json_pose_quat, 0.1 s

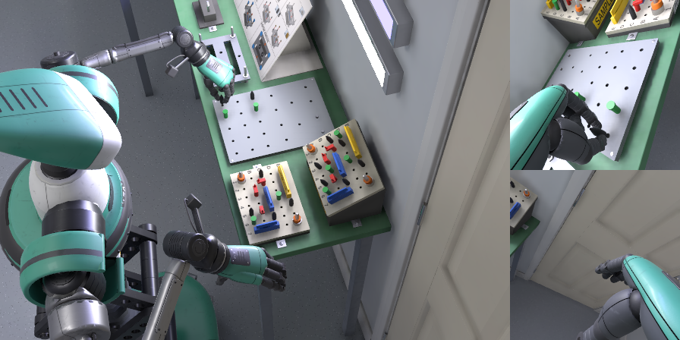R 350 -225 340, 0 0 -100, 100 0 0, 96, tips 15 -12 123, 21 106 124, 4 106 125, -13 107 122, -28 104 102. L 349 482 31, 3 -2 -100, -83 56 -3, 1, tips 15 -35 124, 16 -57 125, 7 -44 68, -10 -40 60, -21 -39 55. Base. Camera 336 -831 1652, 4 55 -84, 99 -14 -4
{"right": {"position": [0.350, -0.225, 0.340], "rotation": [0.001, 0.707, 0.707, 0.000], "gripper": 0.096, "thumb": [0.015, -0.012, 0.123], "index": [0.021, 0.106, 0.124], "middle": [0.004, 0.106, 0.125], "ring": [-0.013, 0.107, 0.122], "little": [-0.028, 0.104, 0.102]}, "left": {"position": [0.349, 0.482, 0.031], "rotation": [0.007, -0.471, 0.882, -0.015], "gripper": 0.001, "thumb": [0.015, -0.035, 0.124], "index": [0.016, -0.057, 0.125], "middle": [0.007, -0.044, 0.068], "ring": [-0.010, -0.040, 0.060], "little": [-0.021, -0.039, 0.055]}, "base": [0.000, 0.000, 0.000]}

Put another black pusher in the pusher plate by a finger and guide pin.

{"left": {"position": [0.349, 0.476, 0.068], "rotation": [0.011, -0.471, 0.882, -0.015], "gripper": 0.000, "thumb": [0.015, -0.041, 0.122], "index": [0.017, -0.051, 0.124], "middle": [0.007, -0.044, 0.065], "ring": [-0.010, -0.041, 0.058], "little": [-0.021, -0.040, 0.054]}}
